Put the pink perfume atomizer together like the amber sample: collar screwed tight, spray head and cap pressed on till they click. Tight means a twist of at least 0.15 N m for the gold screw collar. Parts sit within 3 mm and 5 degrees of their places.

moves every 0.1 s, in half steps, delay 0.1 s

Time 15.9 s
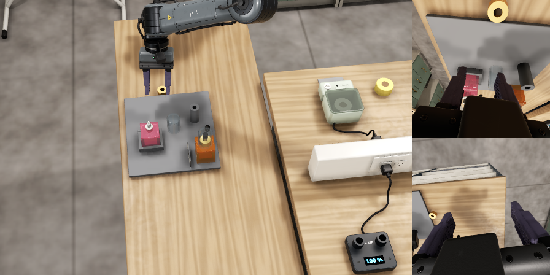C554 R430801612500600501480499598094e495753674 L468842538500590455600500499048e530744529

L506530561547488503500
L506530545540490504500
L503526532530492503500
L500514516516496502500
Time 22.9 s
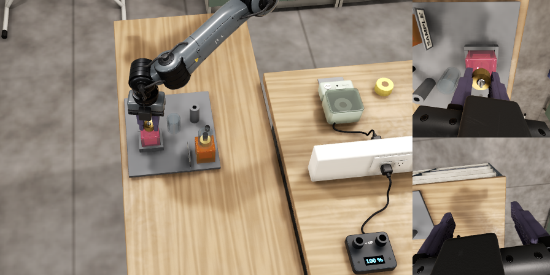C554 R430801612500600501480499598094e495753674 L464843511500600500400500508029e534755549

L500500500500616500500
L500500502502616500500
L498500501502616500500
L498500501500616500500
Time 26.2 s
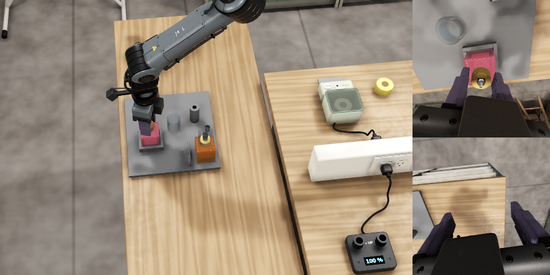C554 R430801612500600501480499598094e495753674 L462843510500600499489499401039e520726513

L498500501500384500500
L498500500500384500500
L502500500500384500500
L500500500500384500500
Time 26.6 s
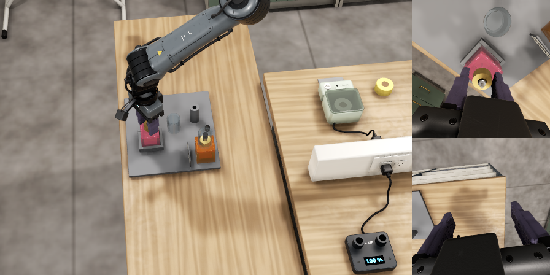C554 R430801612500600501480499598094e495753674 L462843509500600500571500429039e523730515

L500502500500384500500
L500502500500384500500
L502500500500384500500
L500500500500384500500
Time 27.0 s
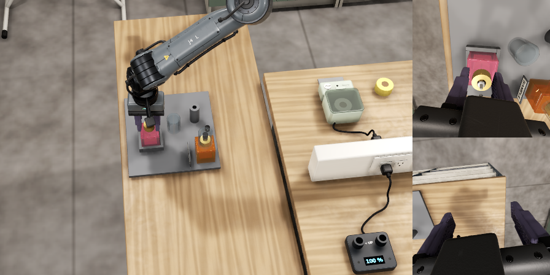C554 R430801612500600501480499598094e495753674 L463843508500600500599500511039e527735519

L500500500500384500500e514528528
L500500500500384500500
L500502500500384500500
L498502500500384500500
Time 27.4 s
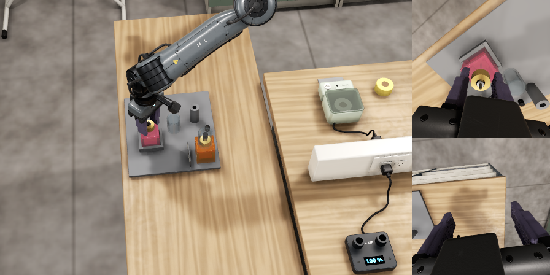C554 R430801612500600501480499598094e495753674 L464843509500600500553500585039e530741525

L498500500500384500500
L500500500500384500500
L500500500500384500500
L502500500500384500500
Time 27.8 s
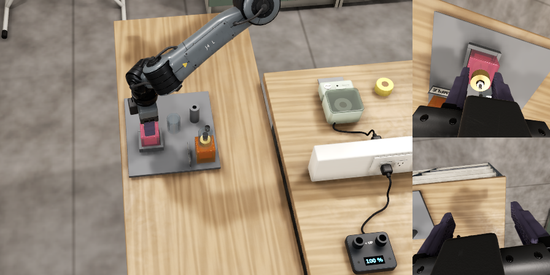C554 R430801612500600501480499598094e495753674 L464843510500600501467499594039e532747532

L500500500500384500500
L500502500500388500500
L500500500498402500500
L500498500498420500461
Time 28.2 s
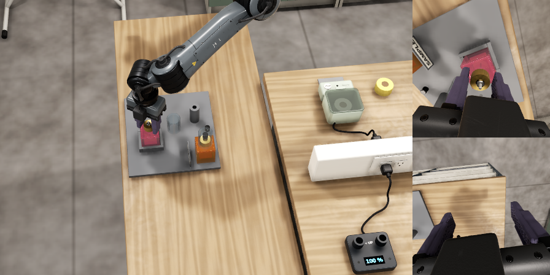C554 R430801612500600501480499598094e495753674 L463843511499600501406499535039e534753543

L500500500500456500500
L498500500500488500500
hold
hold
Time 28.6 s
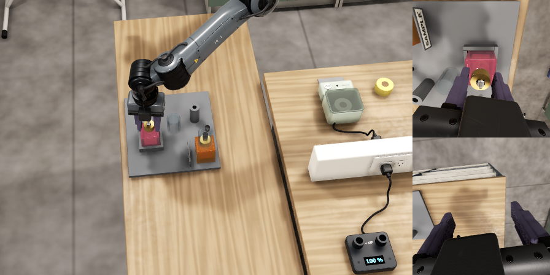C554 R430801612500600501480499598094e495753674 L463843511500600500400499508039e534755549

L500500500500500500500
hold
hold
L498500501500550500500
L498500501500600500500
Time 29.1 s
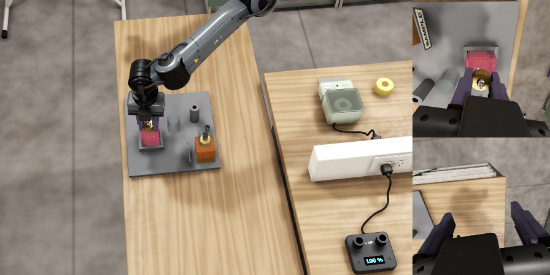C554 R430801612500600501480499598094e495753674 L463843511500600500400500508029e534755549

L498500500500616500500
L498500500500616500500
L500500500500616500500
L500500500500618500500
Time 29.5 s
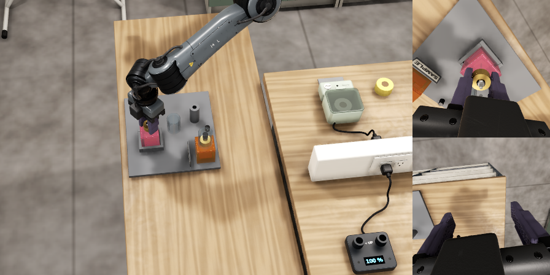C554 R430801612500600501480499598094e495753674 L464843510500600500438500578029e533750538

L500500500500618500500
L498500500500616500500
L500500500498616500500
L500500502498616500500
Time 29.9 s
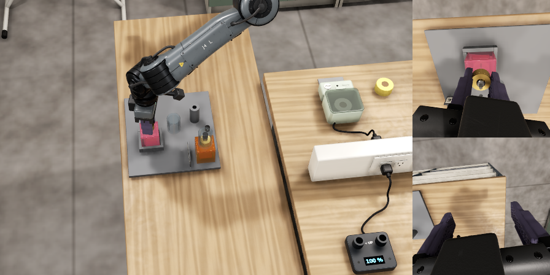C554 R430801612500600501480499598094e495753674 L464844509500600501523499597029e531744528

L498500501500616500500
L498500501500616500500
L498500501500616500500
L498500501500616502500
